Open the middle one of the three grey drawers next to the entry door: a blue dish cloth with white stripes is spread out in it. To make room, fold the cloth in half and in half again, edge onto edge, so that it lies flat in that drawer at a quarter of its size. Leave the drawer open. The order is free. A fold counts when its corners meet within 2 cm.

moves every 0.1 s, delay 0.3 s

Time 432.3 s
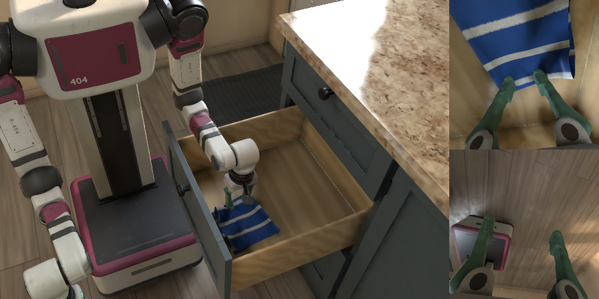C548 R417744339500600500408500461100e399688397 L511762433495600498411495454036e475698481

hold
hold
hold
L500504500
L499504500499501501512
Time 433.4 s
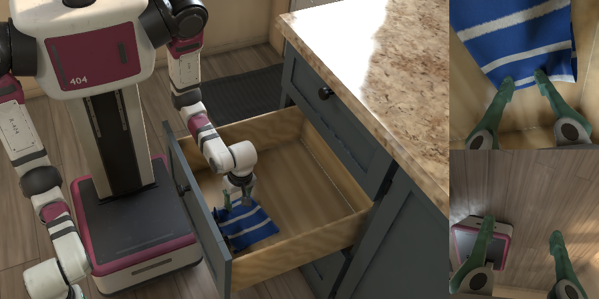C548 R417743339500600500408500461100e399689397 L510763433496600498411496455044e473698479

L494502497
L494501497500500500518
L495501497
L495501498500500500513
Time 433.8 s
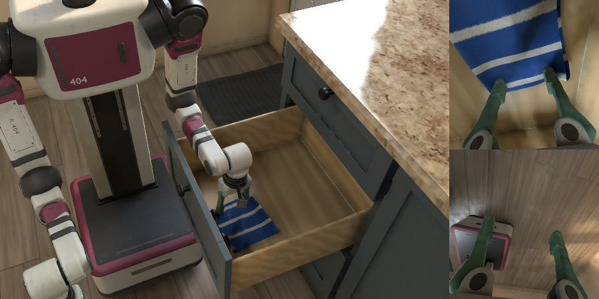C548 R417744339500600500408500461100e399689397 L507763431497600498411497455079e470698478

L496501498
L496501498
hold
hold
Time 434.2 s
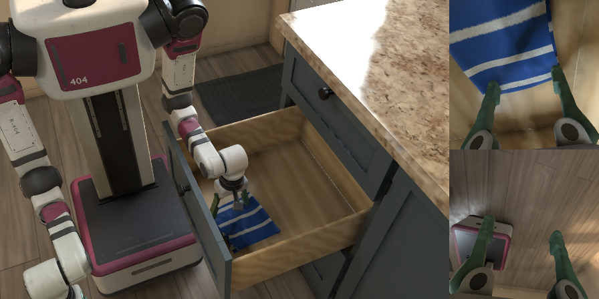C548 R417744339500600500408500461100e399689397 L505763430498600499411497455096e468698477

L500499500
L500494500499499503500
L501487498498498506500
L504479493498497506500
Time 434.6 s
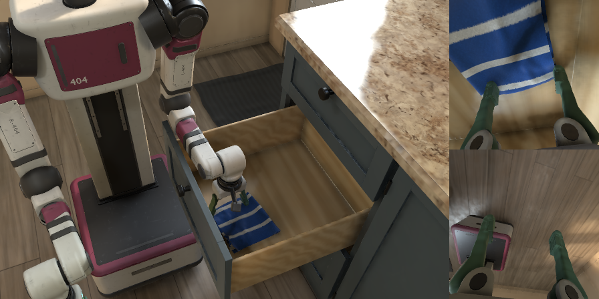C548 R417744339500600500408500461100e399688397 L504763430498600499411497455100e467698476

L508473486498496506500
L513473478498496505500
L517476472498497503500
L519481469498497503500
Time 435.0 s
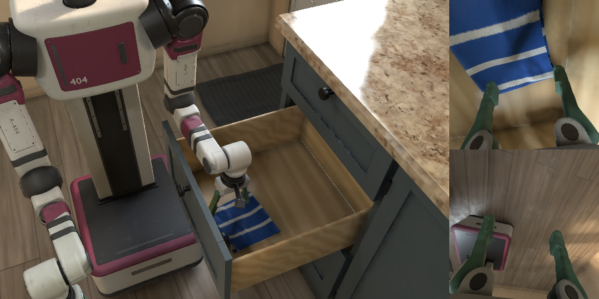C548 R417743339500600500408500461100e399688397 L505756427491599496413490452100e473699476

L518486470498497502500
L514490477498498501500
L510494484499498501500
L505497492
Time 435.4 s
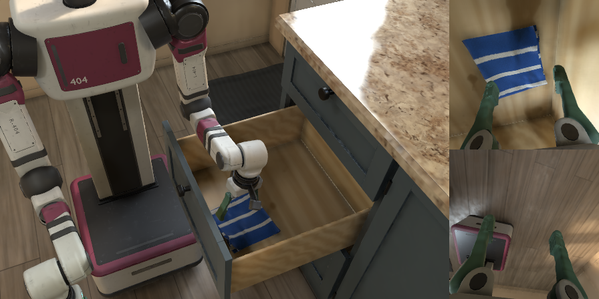C548 R417744339500600500408500461100e399689397 L513746415486599492416484448100e486698468

hold
L500500500
hold
L500500500499501500460
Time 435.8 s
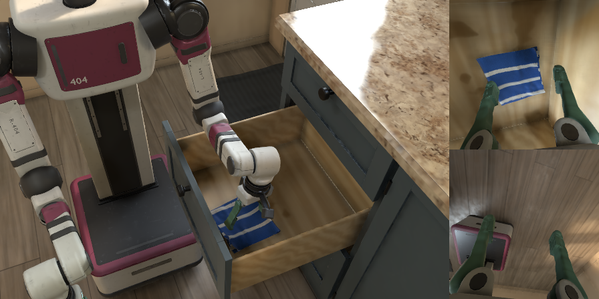C548 R417744339500600500408500461100e399689397 L516744409485598491418482446100e490697465

L501501498499503501460
L502502495499505503460
L502504492498508504500
L502507490497509505500
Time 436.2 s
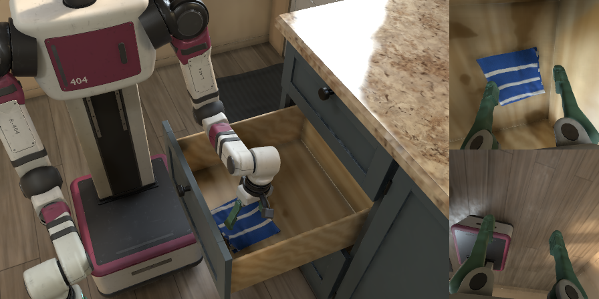C548 R417744339500600500408500461100e399688397 L516744409485598490417482447100e490698465

L503508490497507504460
L503508491497505503460
L501509492498503502460
L500511492498502502460
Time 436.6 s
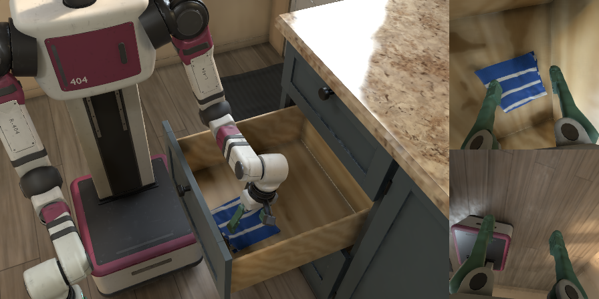C548 R417744339500600500408500461100e399688397 L517747405477597490413475458085e495696463

L500511493499502501460
L500511494499501500460
L499511495500500500460
L498511496500500500465
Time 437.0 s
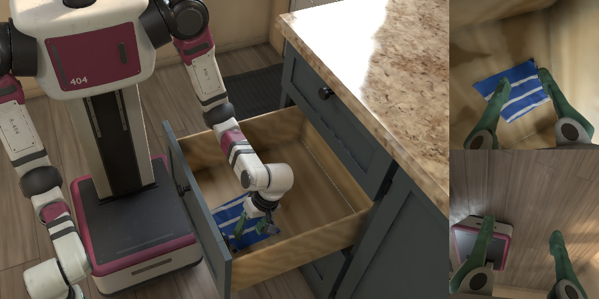C548 R417744339500600500408500461100e399689397 L518752401473596489412471463045e498695458

L498510496
L497510496
L497510497
L497510497500499499500
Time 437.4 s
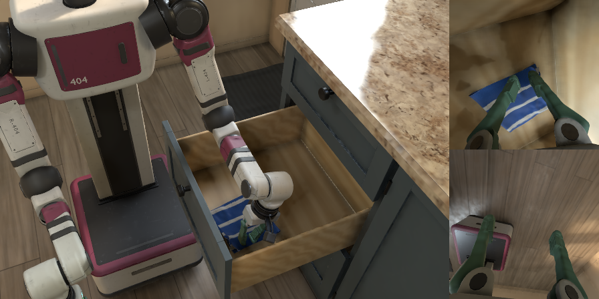C548 R417744339500600500408500461100e399689397 L517757399472595488412470463009e497695456

L496509497
L493508496
L490505496
L488502495
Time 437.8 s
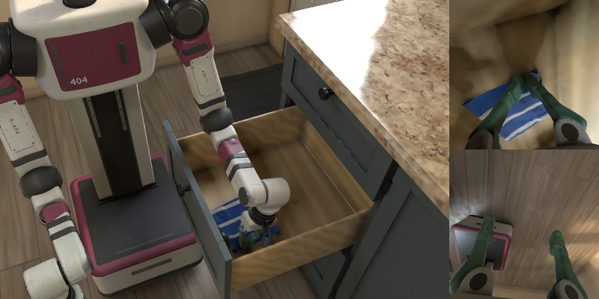C548 R417744339500600500408500461100e399689397 L515761398473596488412471463000e495695453

L487501495
L486500495
L486498495
L488494496
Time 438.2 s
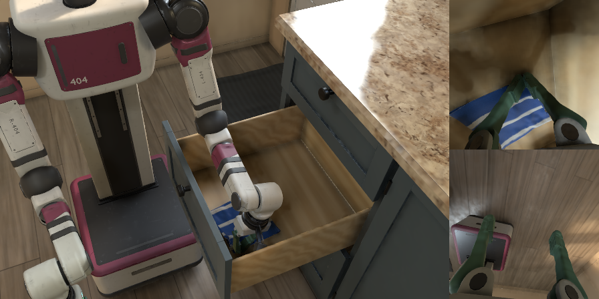C548 R417744339500600500408500461100e399688397 L510763396473596488412471463000e491695452

L493487498
L498480501
L503476507
L508476514501499499500
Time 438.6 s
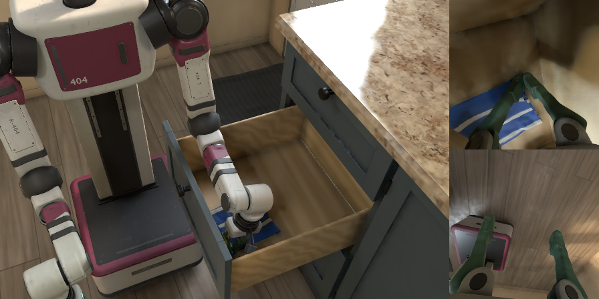C548 R417744339500600500408500461100e399688397 L506760394474596488412471463000e487696452

L513480520502497497500
L516485525503495496500
L514490522503495496500
L511495516502496497500
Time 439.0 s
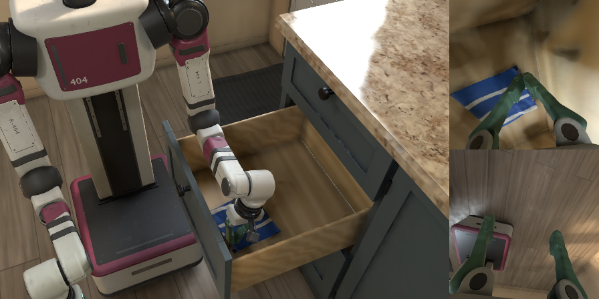C548 R417744339500600500408500461100e399688397 L509750400476596488412474460000e488697457

L506499509
hold
hold
hold
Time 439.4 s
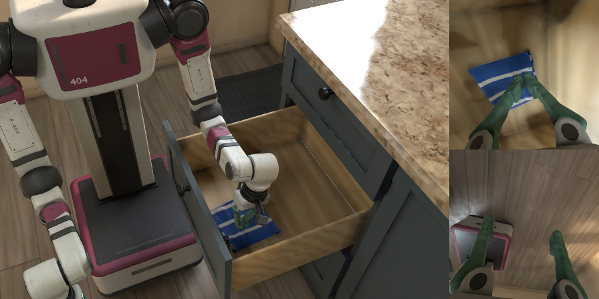C548 R417744339500600500408500461100e399688397 L514747407481598489413479455000e489698463

L502492502499500500518
L505482505498499501500
L508472507497499502500
L509464509496500502540
L510458511496501502540
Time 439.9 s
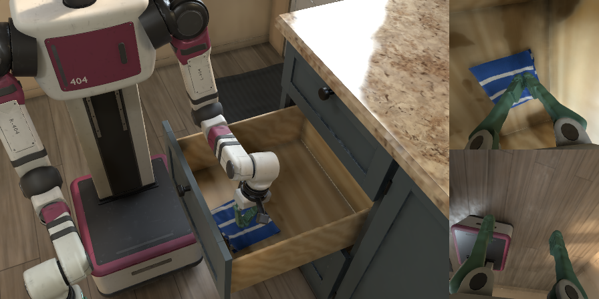C548 R417744339500600500408500461100e399688397 L514744407481598489414478455000e491697465

L510454511496501502540
L508452511497502501540
L506453511498502500540
L504457509499502499540
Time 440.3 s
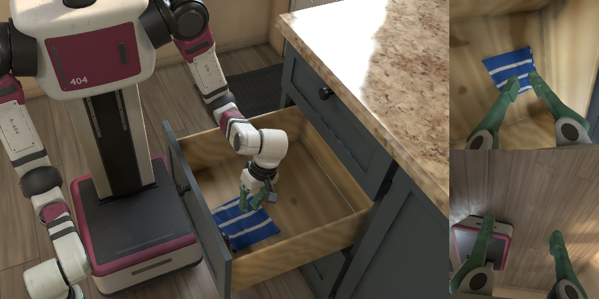C548 R417744339500600500408500461100e399688397 L519728411479596483414474456026e505693474

L502462507500502498540
L501471505501501498540
L501481503501501499533
L500491501
